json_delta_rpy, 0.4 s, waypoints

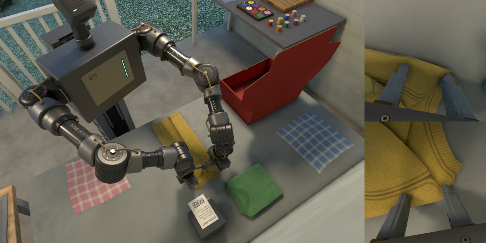R 581 -27 797, 3 10 -99, 95 -32 0, 44. L 629 108 797, -4 -10 -99, 95 -32 0, 45. Base. Camera 818 -278 1777, -41 41 -82, 75 66 -5

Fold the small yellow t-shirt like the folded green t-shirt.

{"right": {"position": {"x": -1.4, "y": 0.8, "z": -4.2}, "rotation": {"roll": 0.0, "pitch": 0.1, "yaw": 0.0}, "grip": 0.35}, "left": {"position": {"x": -1.9, "y": 0.6, "z": -4.7}, "grip": 0.34}, "base": {"forward": 0.1, "left": 0.0, "turn_left": 0.0}}
